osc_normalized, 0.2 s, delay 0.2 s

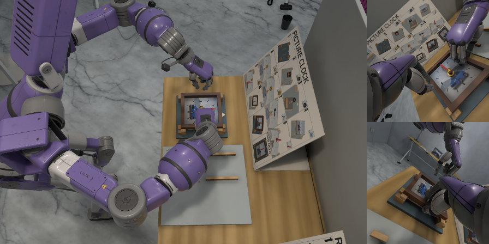R 568 -107 52, 6 20 -98, 15 97 21, 10, tips 15 34 125, 24 59 126, 6 59 125, -10 43 56. L 594 30 98, 0 0 -100, -90 43 0, 3, tips 15 -34 125, 16 -60 126, 6 -44 74, -10 -40 66. Base. Camera 441 -651 1043, 6 50 -86, 98 -18 -4

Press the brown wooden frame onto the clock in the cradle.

[-0.001, -0.003, 0.112, 0.000, 0.000, 0.000, 0.67, -0.001, -0.022, -0.002, 0.000, 0.013, 0.000, 0.000, 0.013, -0.001, 0.000, 0.000, 0.000, 0.008, 0.196, 0.057, 0.003, -0.002, -0.199, 0.48, 0.000, 0.000, 0.000, 0.000, 0.000, 0.000, 0.000, 0.000, 0.000, 0.000, 0.000, 0.000, 0.000, 0.000, 0.000]
